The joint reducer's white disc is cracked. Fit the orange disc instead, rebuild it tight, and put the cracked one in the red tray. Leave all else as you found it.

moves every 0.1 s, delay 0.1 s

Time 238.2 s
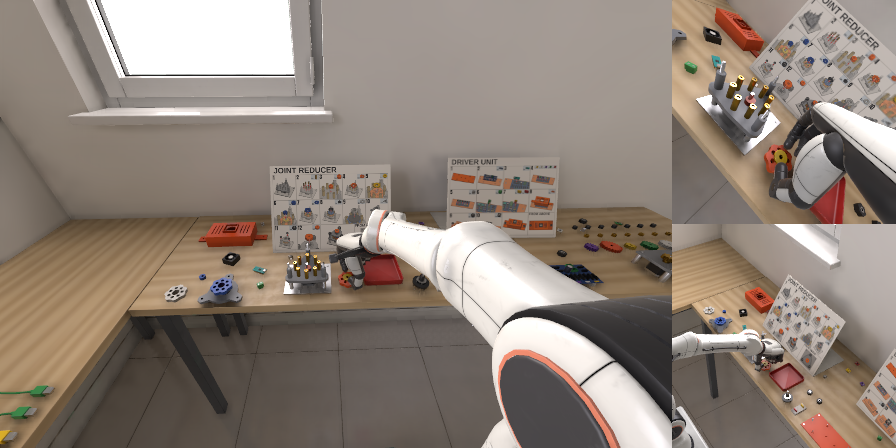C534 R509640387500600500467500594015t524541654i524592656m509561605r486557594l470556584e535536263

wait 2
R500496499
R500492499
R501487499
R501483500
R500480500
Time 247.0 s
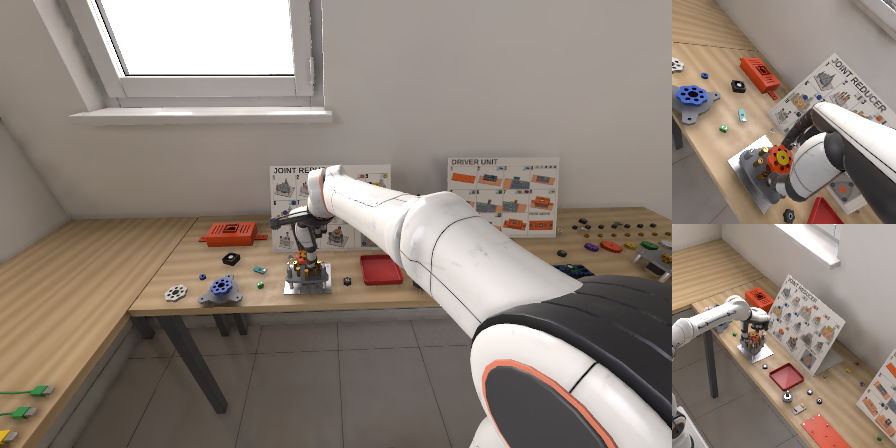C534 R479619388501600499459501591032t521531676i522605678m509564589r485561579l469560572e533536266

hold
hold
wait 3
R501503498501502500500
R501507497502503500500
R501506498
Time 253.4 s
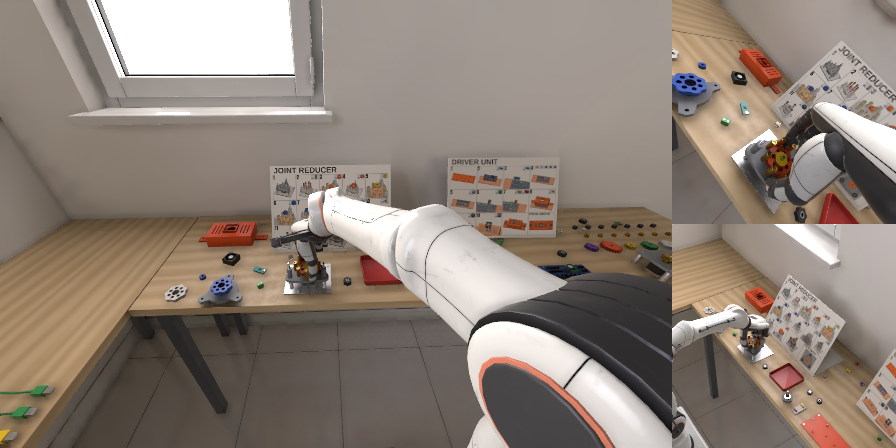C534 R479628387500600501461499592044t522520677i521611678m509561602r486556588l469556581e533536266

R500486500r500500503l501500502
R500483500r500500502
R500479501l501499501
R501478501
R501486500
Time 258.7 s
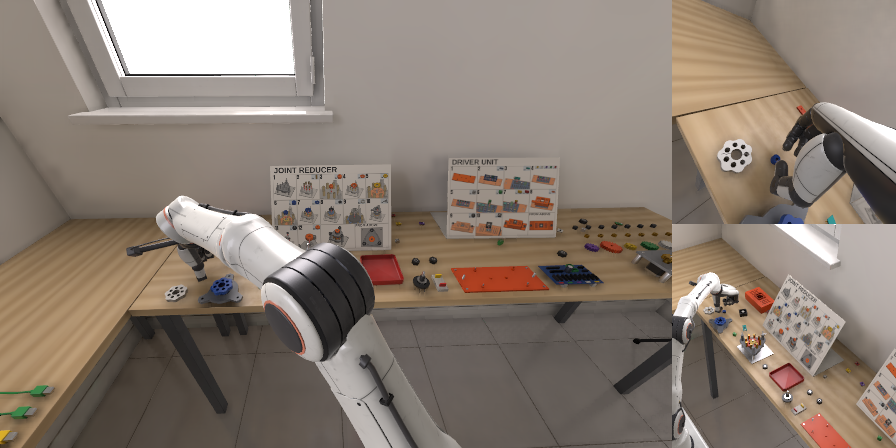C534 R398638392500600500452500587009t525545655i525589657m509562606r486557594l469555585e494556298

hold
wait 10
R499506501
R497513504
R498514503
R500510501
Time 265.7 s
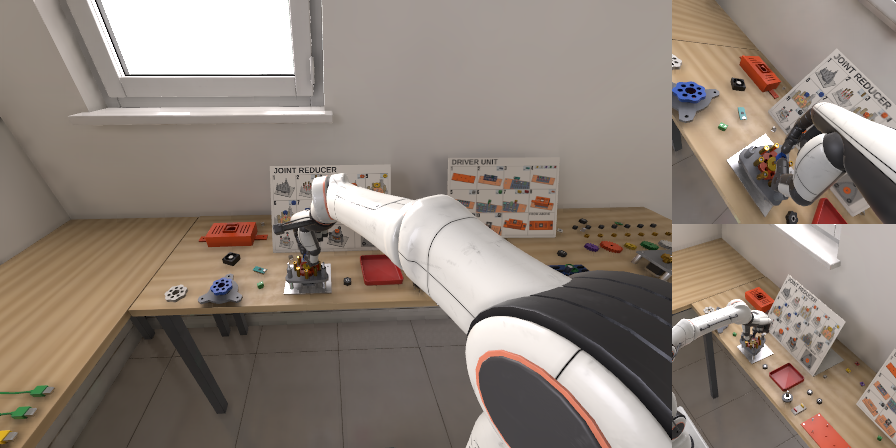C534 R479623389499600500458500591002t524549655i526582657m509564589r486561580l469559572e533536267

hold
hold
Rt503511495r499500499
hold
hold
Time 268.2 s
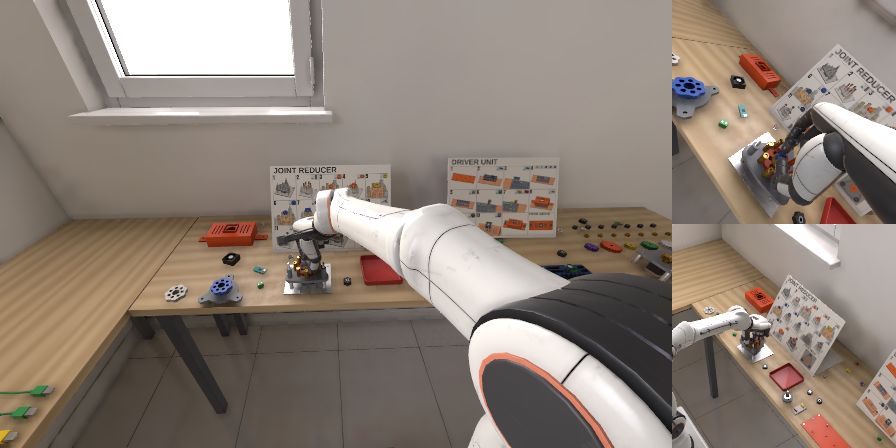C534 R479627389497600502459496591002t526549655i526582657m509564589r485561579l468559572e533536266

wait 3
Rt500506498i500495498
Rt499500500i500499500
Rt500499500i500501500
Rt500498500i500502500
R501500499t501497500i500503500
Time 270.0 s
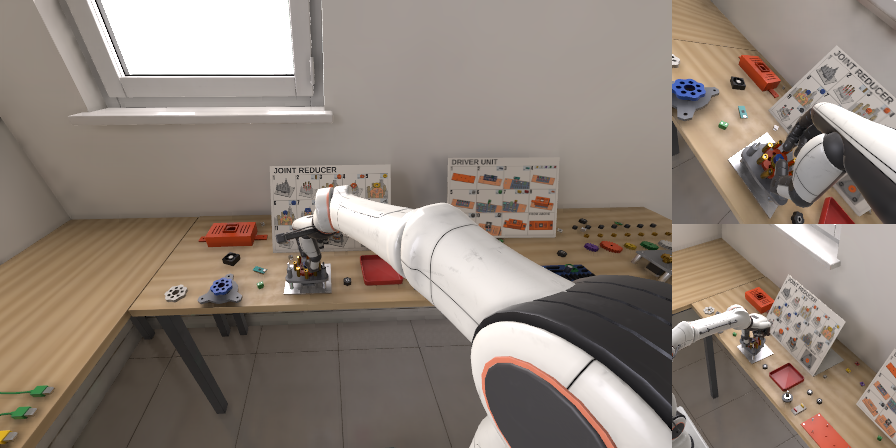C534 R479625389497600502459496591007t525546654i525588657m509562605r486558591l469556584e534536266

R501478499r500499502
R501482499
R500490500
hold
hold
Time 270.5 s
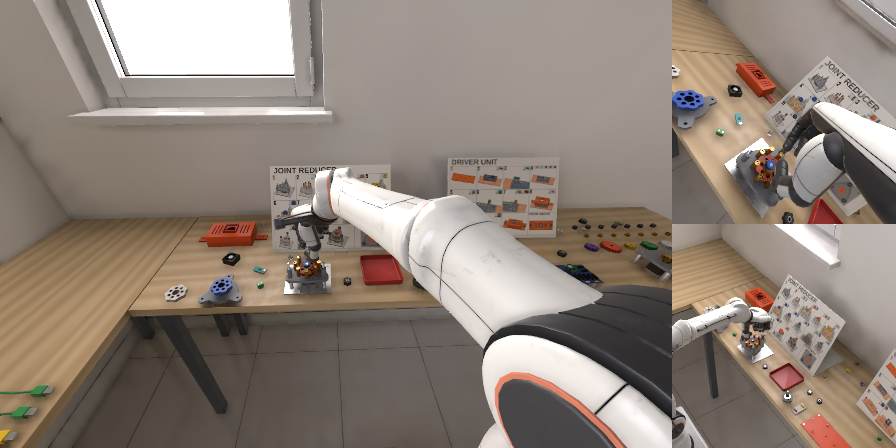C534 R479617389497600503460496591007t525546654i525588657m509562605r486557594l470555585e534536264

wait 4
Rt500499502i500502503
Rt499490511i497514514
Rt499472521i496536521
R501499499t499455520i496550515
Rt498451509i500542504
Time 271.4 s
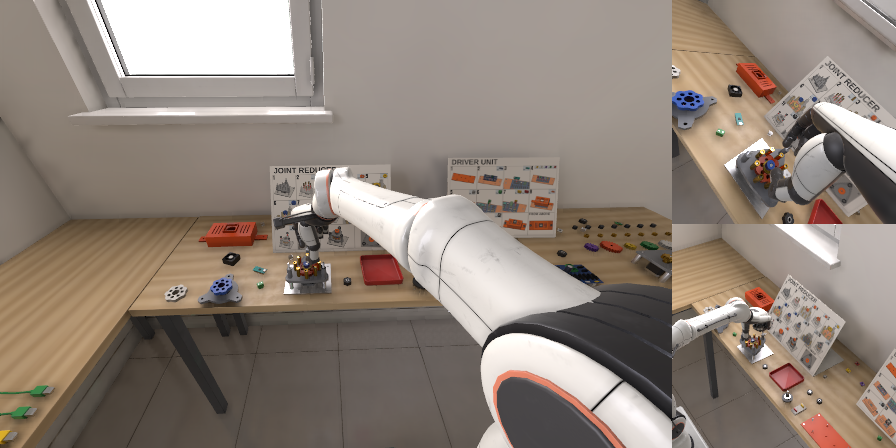C534 R479617389497600502459496591040t524527672i521615677m509562605r486557594l470555585e534536264

Rt498467500
Ri501508498
Rt499495498
Rt499498499
hold
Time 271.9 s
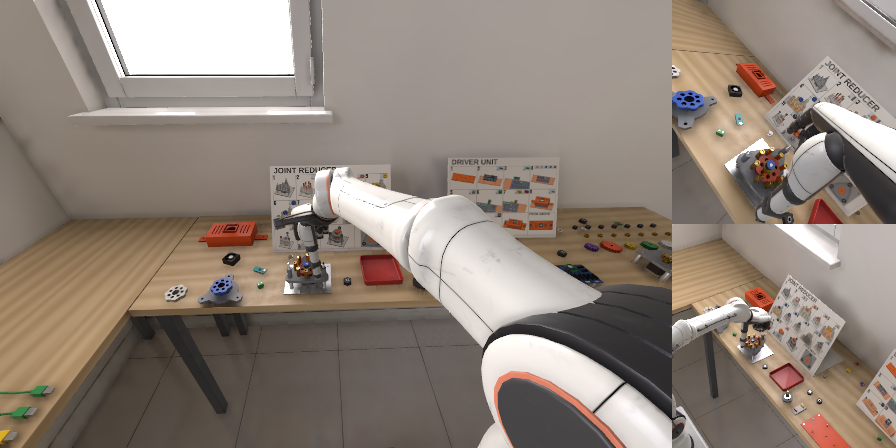C534 R479617389497600502459496591098t522485675i521648676m509562606r486557594l470555585e534536264

R499495499t500510502i500489502
R495483498t500516502i500484502
R485477496t500517501i500484501
R467485492499501499500t500512500i500489500
R453496489t500511500i500489500
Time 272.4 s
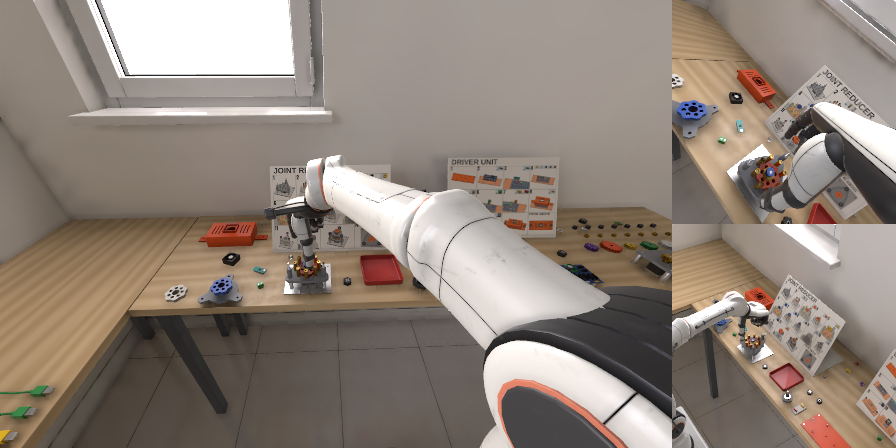C534 R474610388497600503460496591073t521502677i521630678m509562606r486557594l470555585e534536264

R447500487499501499500t500513500i500488500
R447500487499502500500t500513500i500489500
R448500487t500510500i500489500
R447499487500501500500t500509500i500495500
R447499487500501500500t500502500i500495500
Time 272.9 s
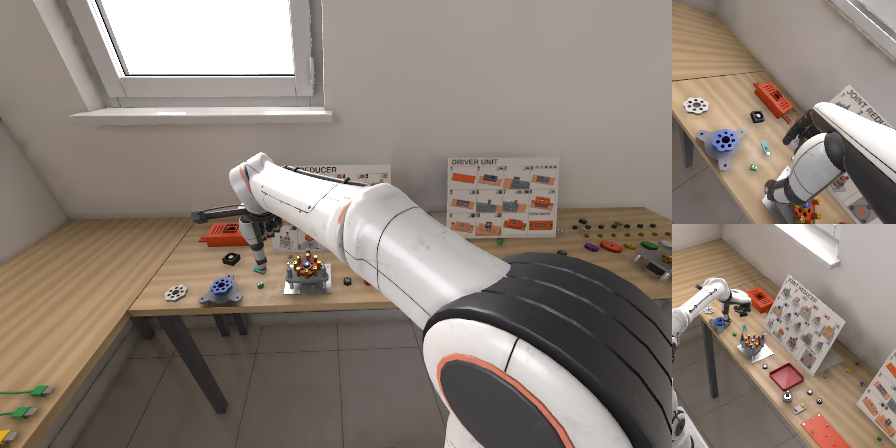C534 R445610381499600501463499593048t521519677i522613678m509562606r486557594l470555585e528536271

R449502487499501500500t500502500
R451507487499501500500i500497500
R460516490500501500500t500510499i500489499m500500497r500501497l501501497
R478529494t500501500i500499500m500499500r500501500l501500500
R494535498t499500500i500502500m500500501r500500501
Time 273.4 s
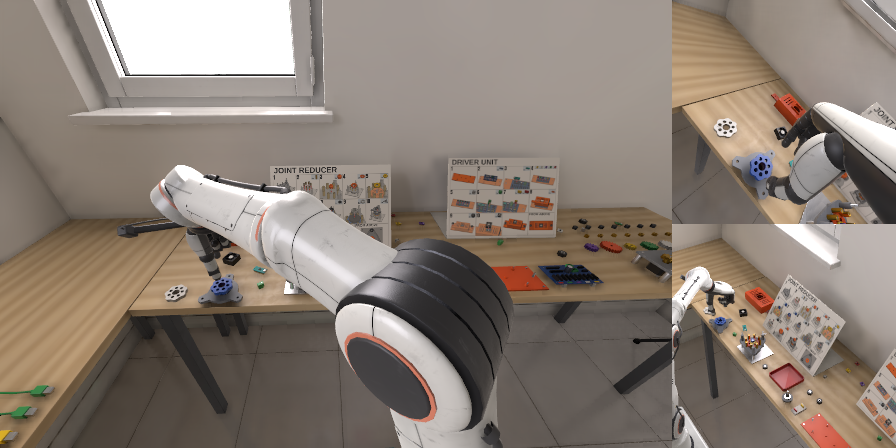C534 R420615376501600500465500594036t522526676i522605678m509562604r486557592l470556583e514540279

R501530500t500497500l500500501
R502521500t500499500
R502508499500500501500
hold
hold
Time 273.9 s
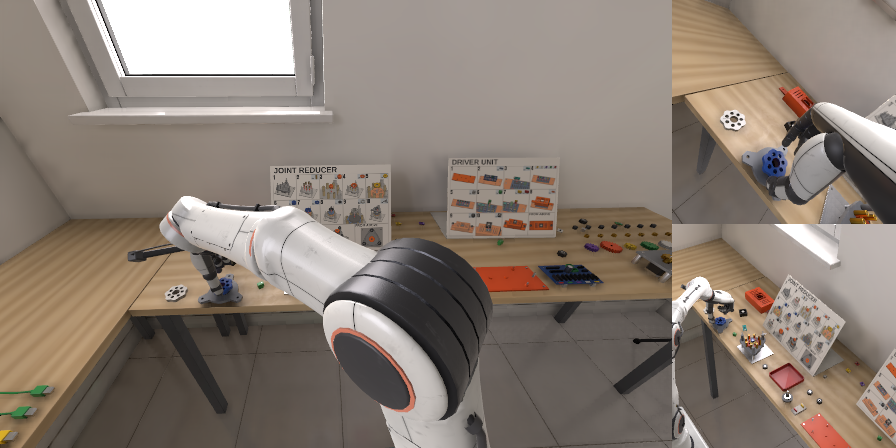C534 R419627376500600500465500594041t521524677i522609678m509562606r486557594l470556584e512541281

R501499500
hold
R501499501
hold
hold
hold
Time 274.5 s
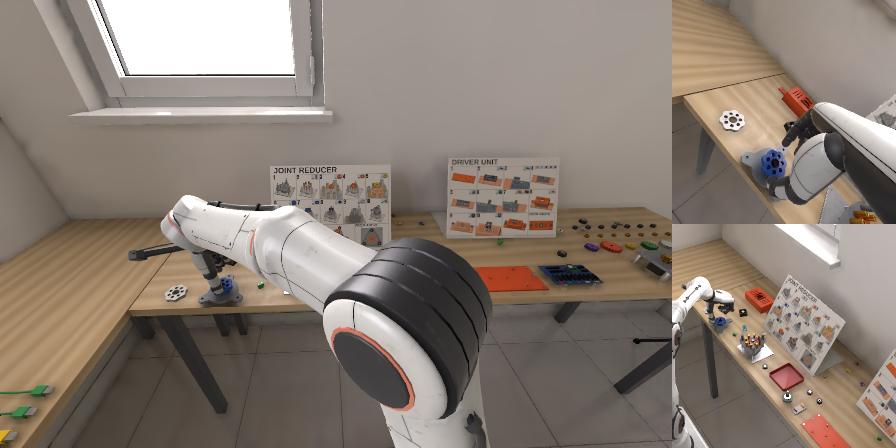C534 R419627376500600500465500594041t521523677i522609678m509562606r486557594l470556584e512541281

hold
hold
hold
hold
R501499499
hold
hold
R501499499
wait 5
R502504500
R503509500
R503511501
R502509501
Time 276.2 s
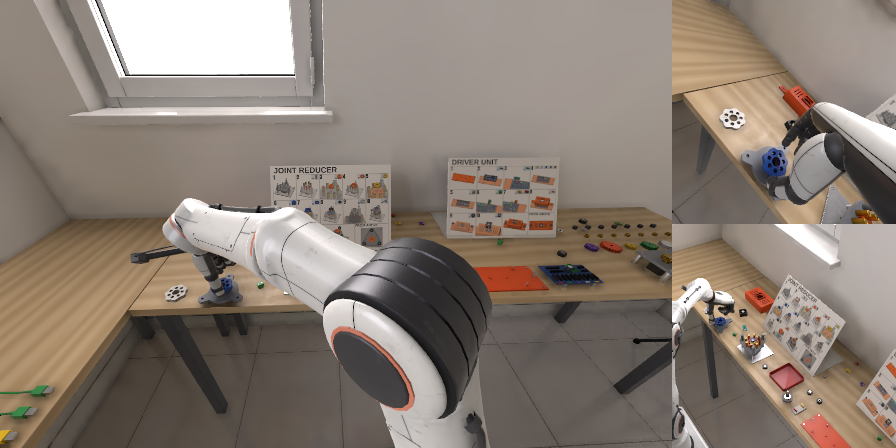C534 R420630376500600500465500594041t521523677i522609678m509562606r486557594l470556584e512541281

R502507500
R502504500
R502502500
hold
hold
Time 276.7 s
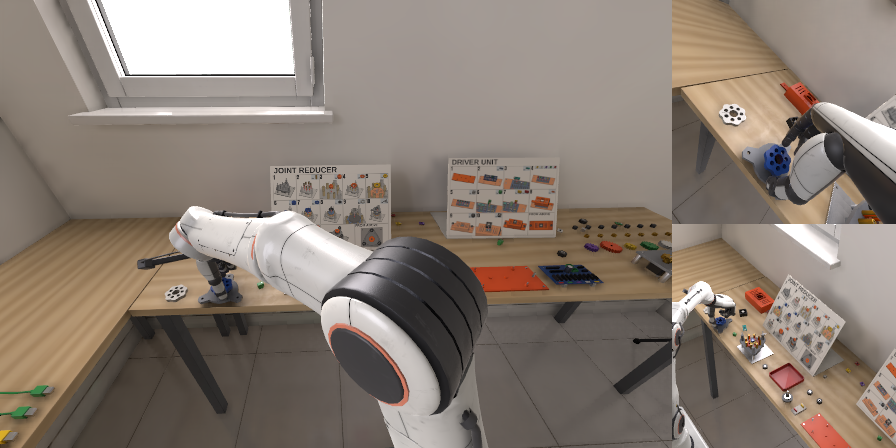C534 R420633377500600500465500594041t521523677i522609678m509562606r486557594l470556584e511542282

hold
Rt500506500i500495500
hold
Rt500506500i500495500
Rt500505500i500495500
Rt500503499i500496499m500500499r500500499
Rt500507499i500492499m500500496r500500496l500501497
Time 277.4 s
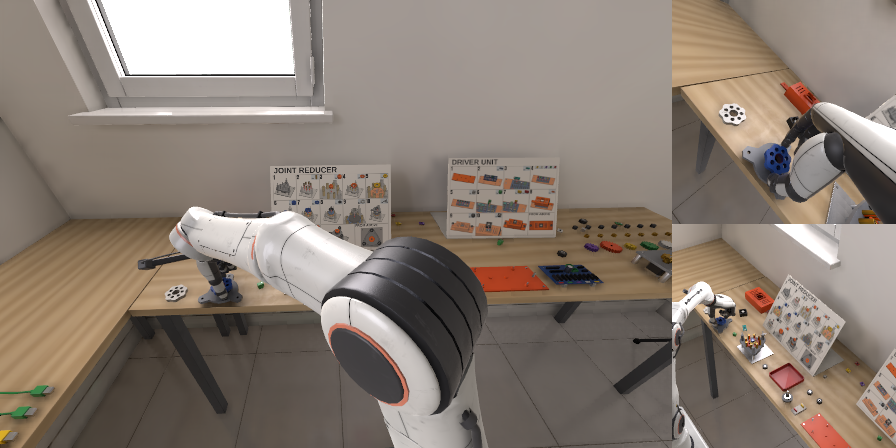C534 R420633377500600500465500594034t521529677i522605678m509562606r486557594l470556584e511542282

Rt501511498i501488498m500499495l501500496
Rm500500495r500500496l501501496
Rt501513498i501488498m500500495r500500496l501501496
Rm500500496r500500496
Rm500500496r500501496l500501497
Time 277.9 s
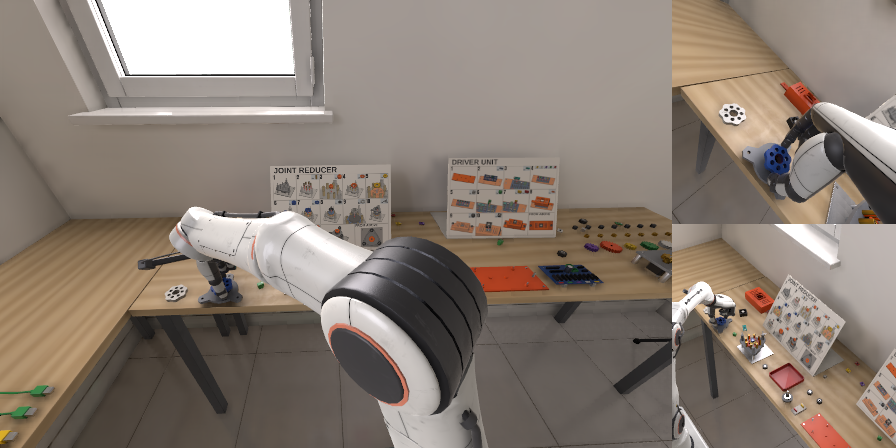C534 R420633376500600500465500594032t521529676i521604678m509562599r486557589l470557580e511542282

Rm500500496r500501496l500501497
Rm500500496r500501496l500501497
R501496499m500500496r500501496l500501497
R501492499m500501496r500501497l500501497
R500487500500499500500
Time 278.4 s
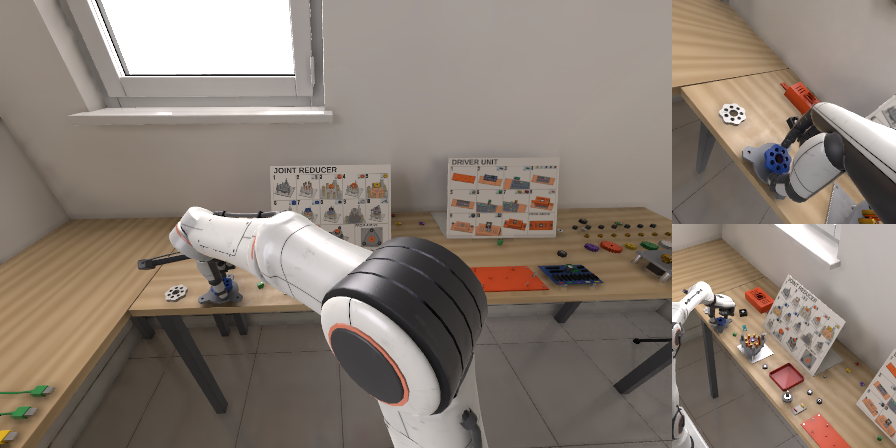C534 R420633376500600500465500594032t521529676i521604678m509562593r486558582l469558575e512542282

R500483500m500502498r499502498
R501477500
R501471499
R504465500
R509459501
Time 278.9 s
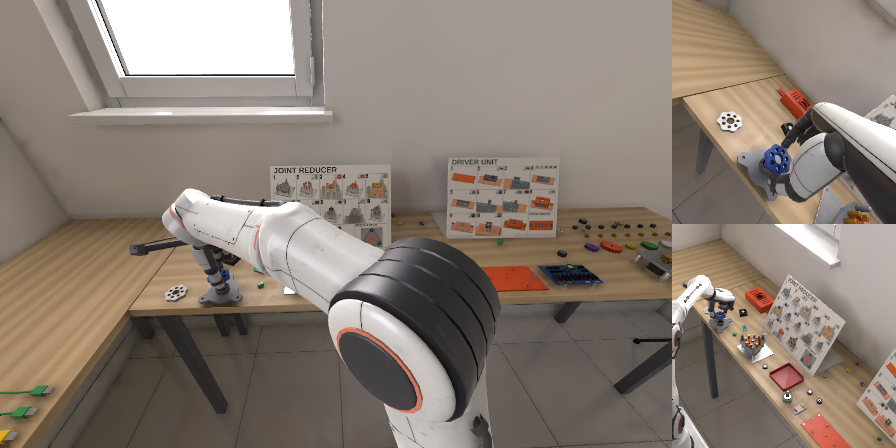C534 R420623377500600500464500593033t521529676i521604678m509564589r486560580l469559573e513541280

R521465504
R537480508500499500500
R547494510
R550498510500499500500
R551499511500498500500
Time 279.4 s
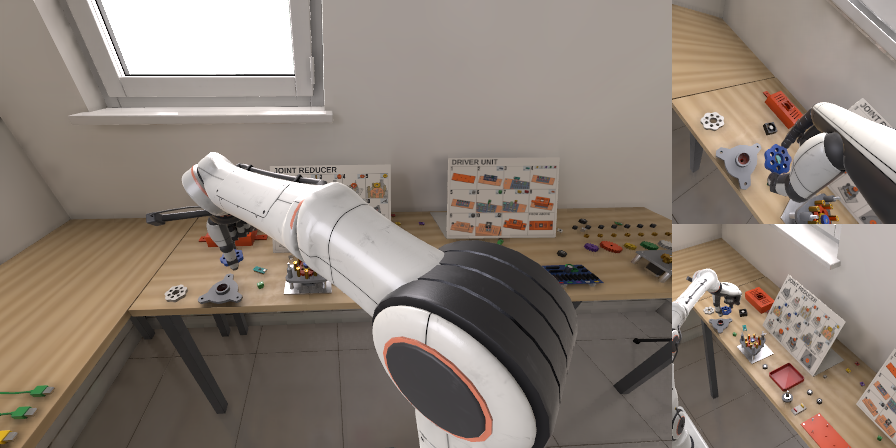C534 R435609379500600500463500593033t521529676i521604678m509564589r486560580l469559572e522538275

R550499511
R551499511500499499500
R551499510500499499500
R550499510500499499500
R548500510500499499500
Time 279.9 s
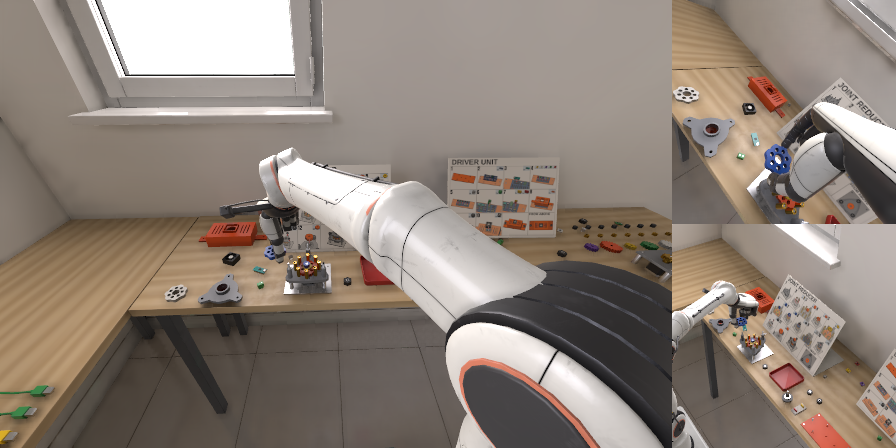C534 R462609385499600500460500592033t521529676i521604678m509564589r486560580l469559572e531536268

R538506508
R525515505
R512521502500500499500
R504520500
R501513499
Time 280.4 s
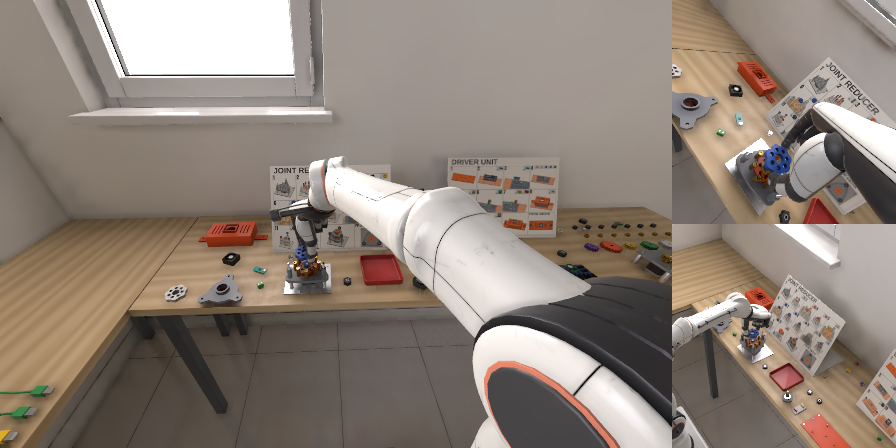C534 R479615389500600500459500591033t521529676i521604678m509564589r486560580l469559572e534536266

R500505499
hold
hold
hold
Rt500512498i502488498r500501499
hold
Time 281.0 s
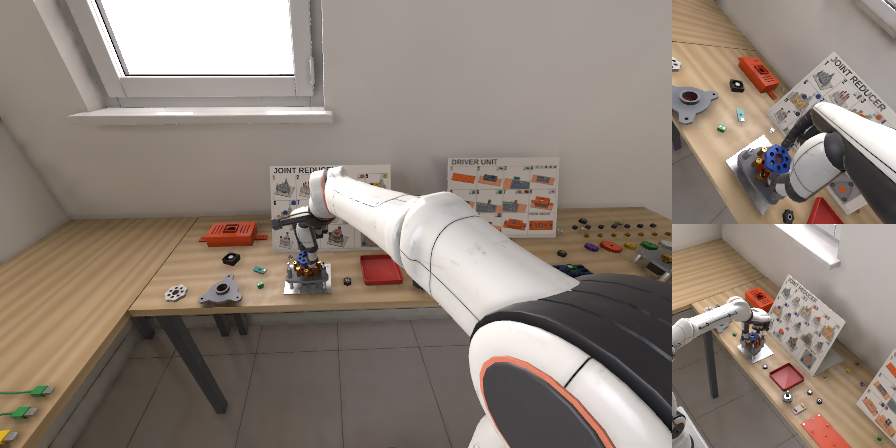C534 R479619389500600500459500591033t521529676i521604678m509564589r486560580l469559572e533536266

hold
R502502499500498501500
R502505498499497502500
R502505499
R501503499
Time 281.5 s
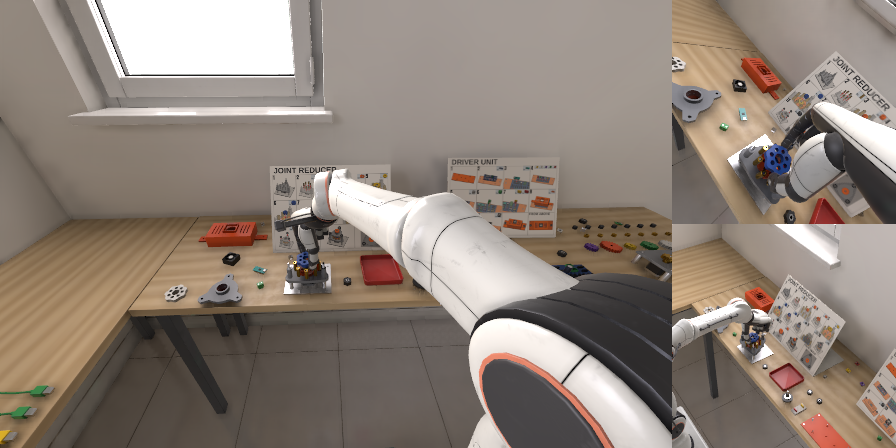C534 R479620388499600499457500590033t521529676i522604678m509564589r486561579l469559572e533536266

R501502499
hold
R501500500
R500500500
hold
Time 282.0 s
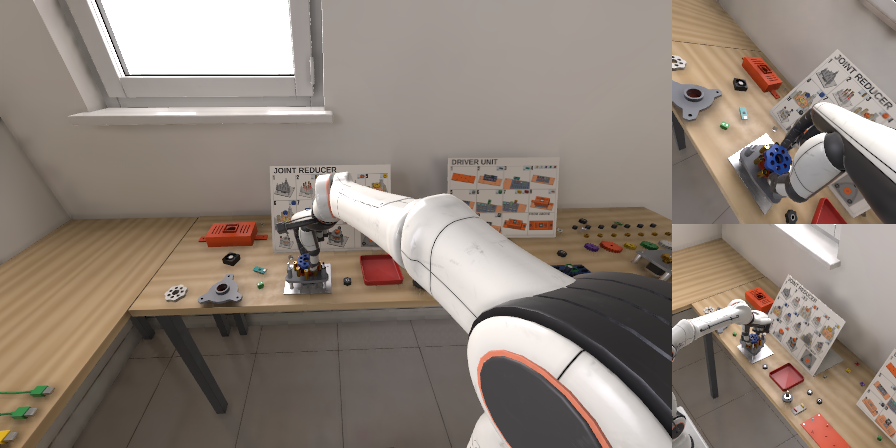C534 R480622388499600499457500590033t521529676i522604678m509564589r486561579l469559572e533536267

hold
R500500499
hold
R501500499
R502500499
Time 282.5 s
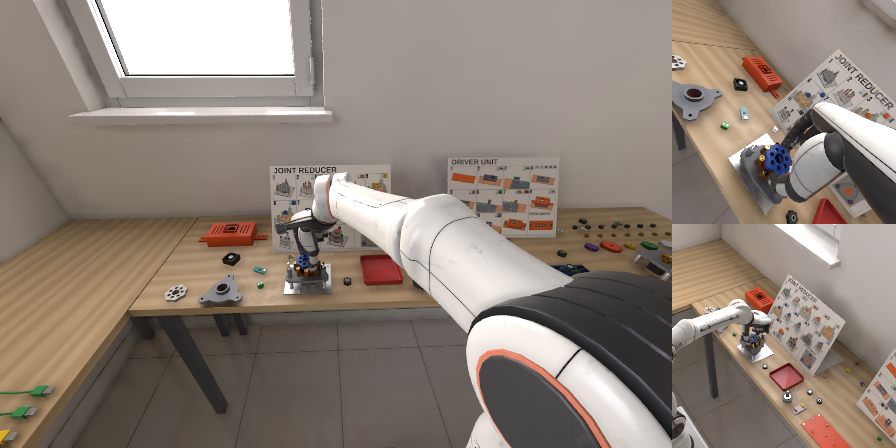C534 R479622388499600499457500590033t521529676i522604678m509564589r486561579l469559572e533536267

R501500499
R501501500
hold
hold
hold
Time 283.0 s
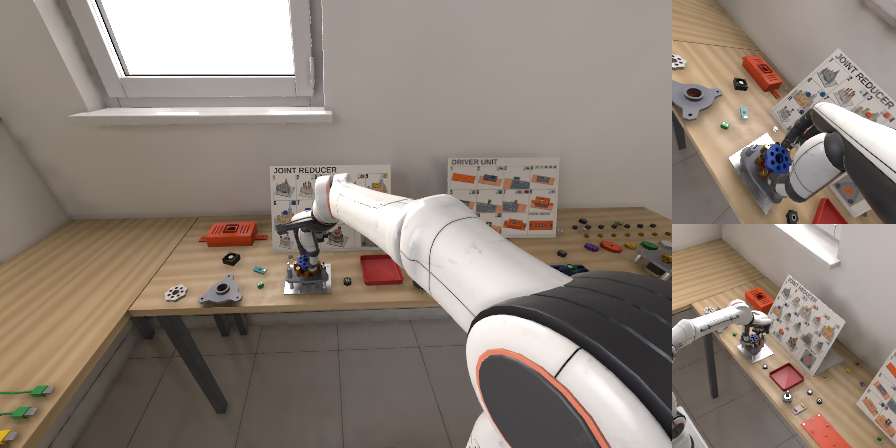C534 R479622388499600499457500590033t521529676i522604678m509564589r486561579l469559572e533536267

hold
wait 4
R501498499
R500496499
R500495500
R501494500
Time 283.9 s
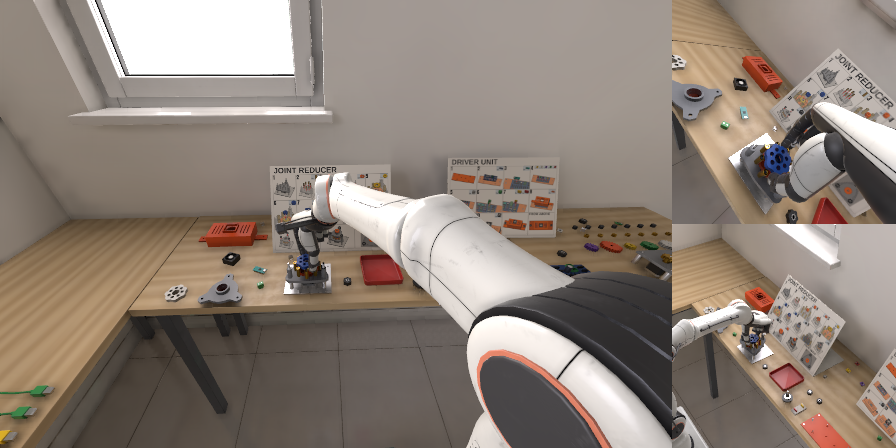C534 R479622388499600499457501590033t521530676i522604678m509564589r486561579l469559572e533536267

R501495499
hold
hold
hold
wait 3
R500501500501501500500
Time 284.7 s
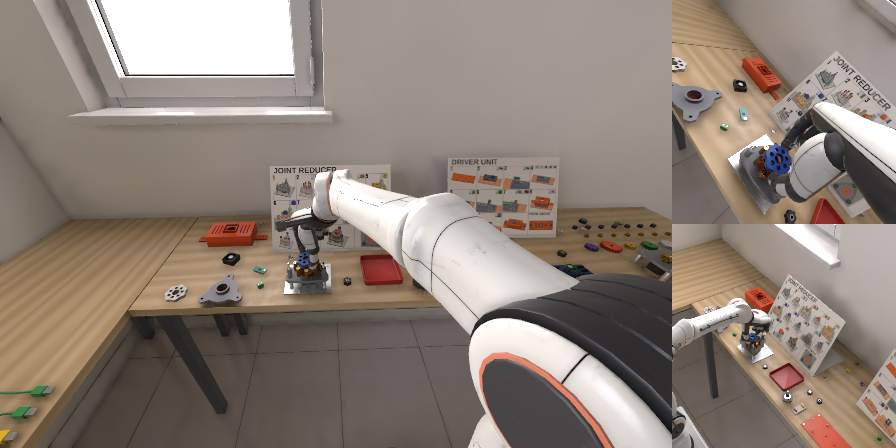C534 R479620388499600499457500590033t521530676i522604678m509564589r486561579l469559572e533536266

R500503500501502500500t502512498i501488498
R500503500
hold
R501500499
R500500499
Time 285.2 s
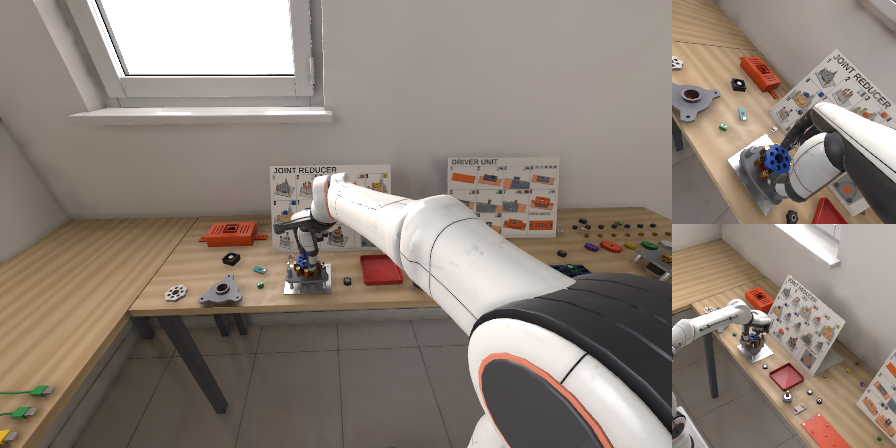C534 R479622388499600500458500591033t522530676i522604678m509564589r486561579l469559572e533536266

R500500499
R501500499
R502500499
R502500499
hold
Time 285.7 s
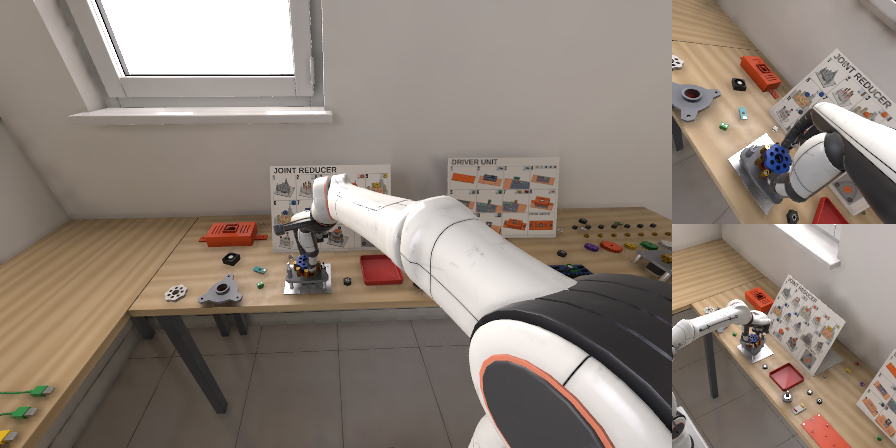C534 R479622388499600500458500591033t522530676i522604678m509564589r486561579l469559572e533536266

R501500500
hold
R500500500
hold
hold
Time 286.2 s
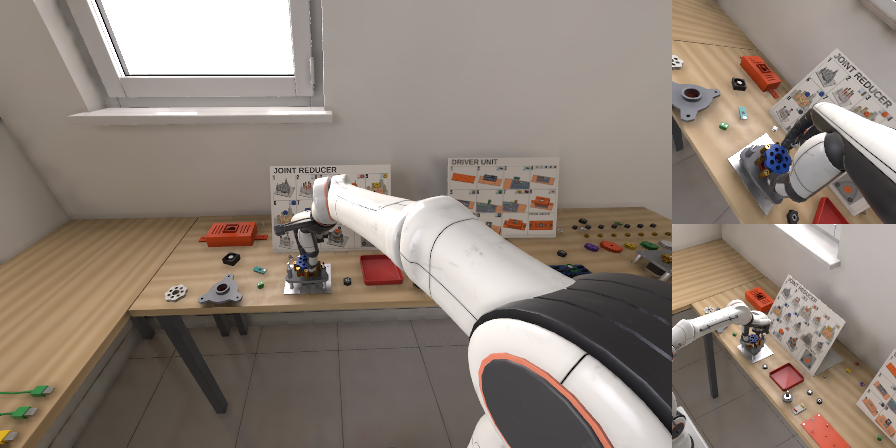C534 R479622388499600500458500591033t522529676i522604678m509564589r486561579l469559572e533536266

R501500499
hold
hold
hold
Rt499512498
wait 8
R501500500
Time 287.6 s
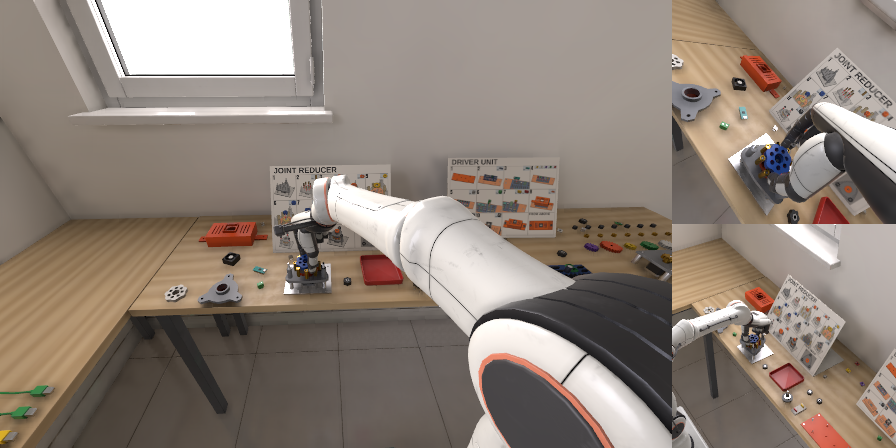C534 R479622388499600500458500591033t522530676i522604678m509564589r486561579l469559572e533536266

hold
R501501500
R502501500
R502501500
R502502500
hold
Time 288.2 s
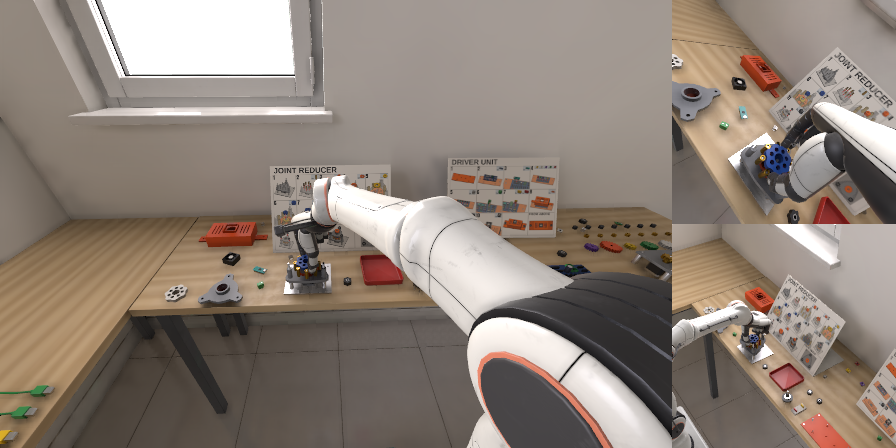C534 R479623388499600500458500591033t522529676i522604678m509564589r486561579l469559572e533536267

R501502500
R501503500
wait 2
R502503500t499506499i501494499
Rt501500500i500499500
Rt500499500i500501500
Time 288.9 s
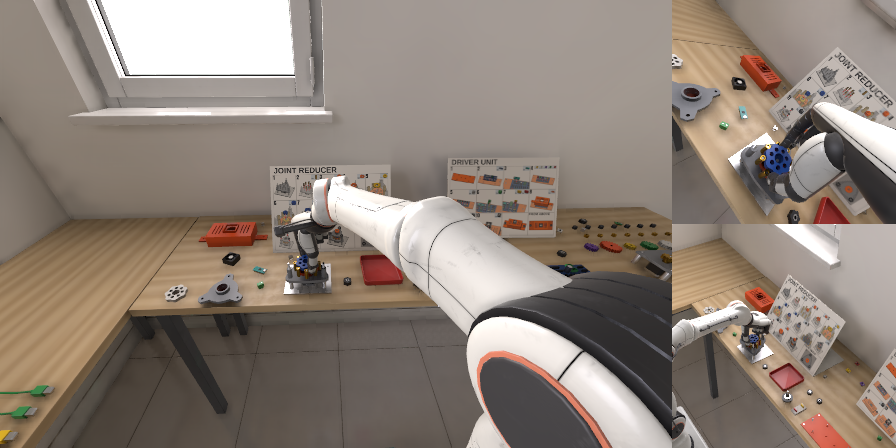C534 R479623389499600500458500591033t523529676i522604678m509564589r486561579l469559572e533536267

Rt499499500i499502500
R501503499t499498500i500503500
Rt499498500i500503500
Rt498496500i500504500m500498506r500500504l501498504
Rt498496500i500504500m500499508r500498505l500498504
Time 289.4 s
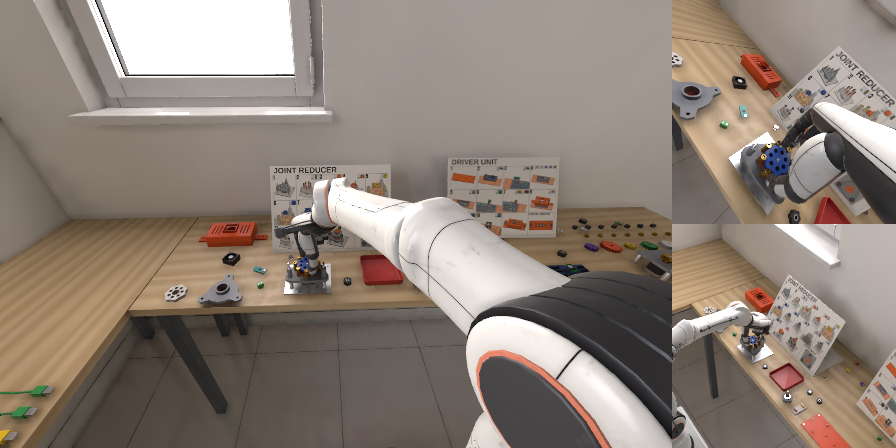C534 R479624388499600500458500591038t523526677i522607678m509564589r486561579l469559572e533536267

Rt498496500m500500508r500497510l501497508
Rt499498500i500501500m500500508l500499505
R501497500t499500500i500499500m500499507r500500505l500500504
R500494499t500501500m500499506r500500503l501500502
R500492499r500500503l501500502
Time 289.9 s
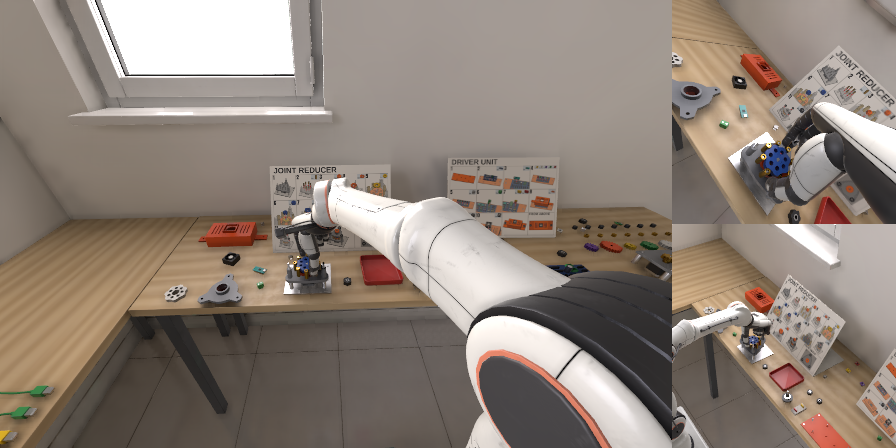C534 R479624388499600500458500591044t521522677i522611678m509562602r486558590l469556581e533536267

R500490499l501500502
R500488499m500500501r500500502l500500502
R499485498
R500487498l501499501
hold
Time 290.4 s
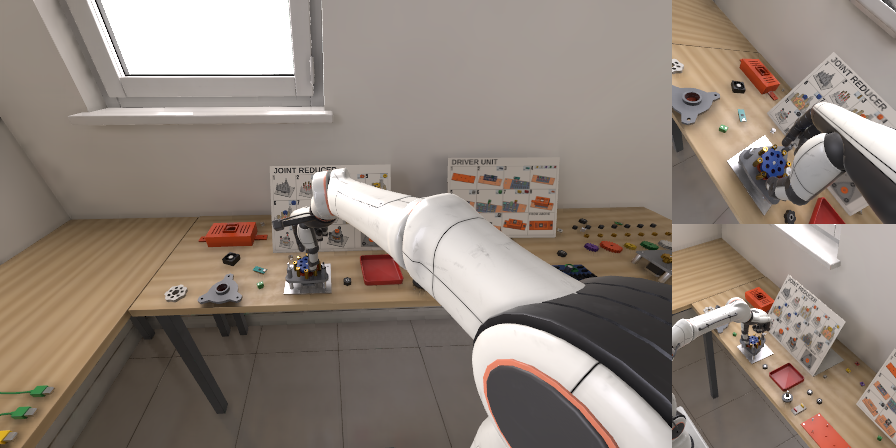C534 R479618388499600500458499591042t521522677i522610678m509562605r486558593l469556584e534536265

R501499500
hold
hold
hold
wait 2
R504487499t500506500i499495500
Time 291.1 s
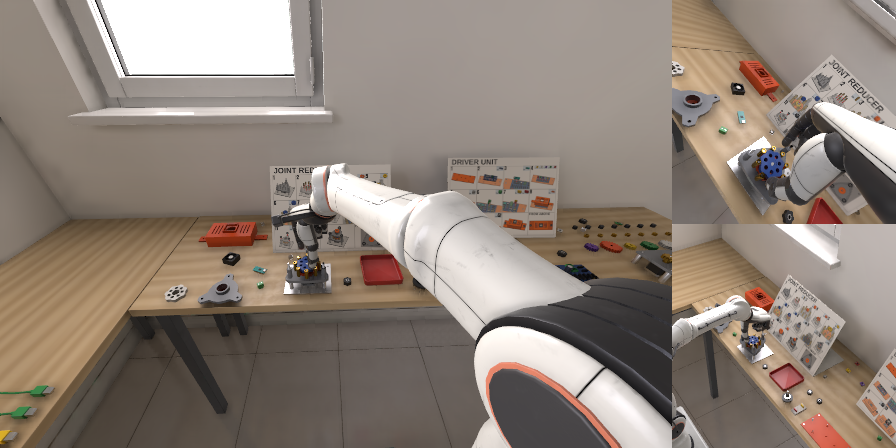C534 R479617388499600500458500591042t521522677i522610678m509562606r486557594l470555584e534536265

R510476499500501500500t500512500i499489500
R527480497500504500500t500512500i500488500
R542493495499506500500t500511500i500488500
R550499495500507500500t500501500i500497500
R552500496500507499500t501510498i501489498m500500498r500500498l500500499
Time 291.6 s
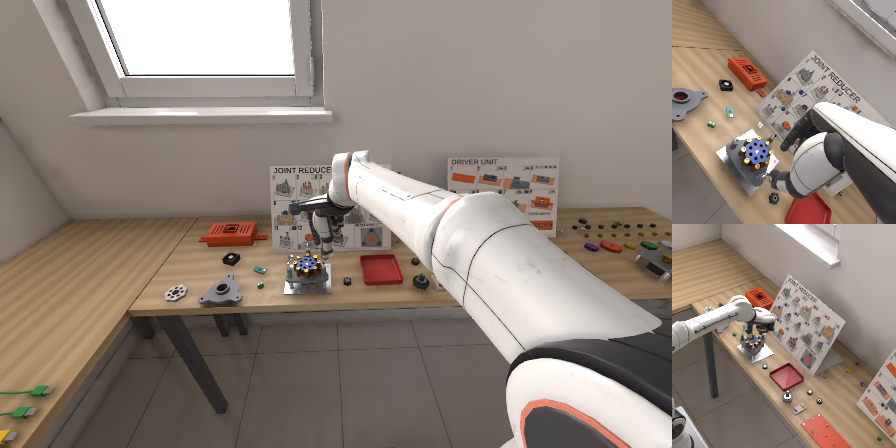C534 R492610387498600500464499593021t521536677i521596678m509562605r486557594l470555584e536535260

R553500495499507499500t500501500i500497500m499500500r500499500l500500501
R552500495499507499500t500503500i500496500l500500501
R552499495500507499500t499501501m500500501r500500501
R553499495500507498500t501508498i501492498m500500499r500501499l500500499
R552500496499508498500t502522494i503477493m500500496r500501496l501501497
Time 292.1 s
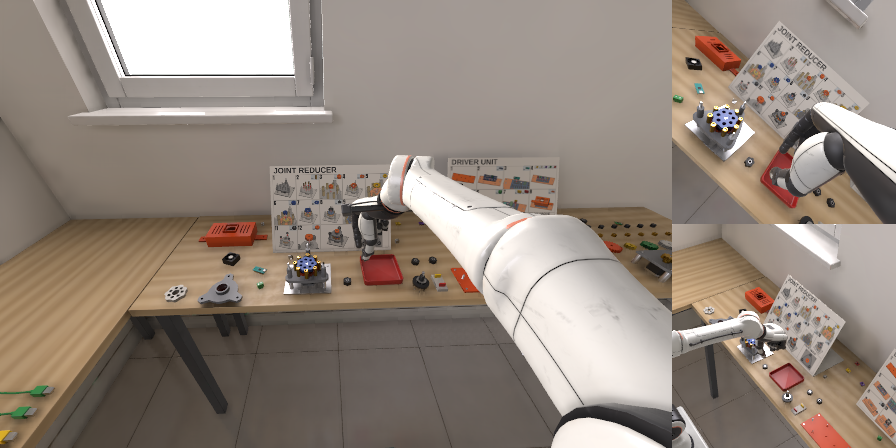C534 R520610384498600500477499597015t521541676i522591678m509562605r486557594l470555585e536536251

R551501496499508498500t500502500i500499500m500500501r499500500l501500500
R552501495500507498500t500507499i500495499m500500499r500500498l500500498
R552500495500507498500t499488504i498514504m500500503r500500503l500500502
R553501495499507498500i498509502r500500502
R550505496499507499500t499491502
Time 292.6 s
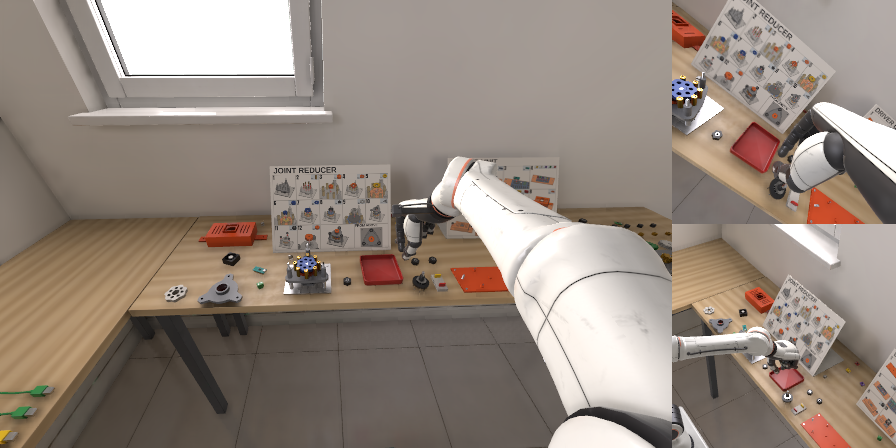C534 R548610381499600501491499600004t522548676i523585677m509562605r486557593l470556584e533536249

R536516497500505499500
R520526498
R508528499500501498500
R503523499
R500512499
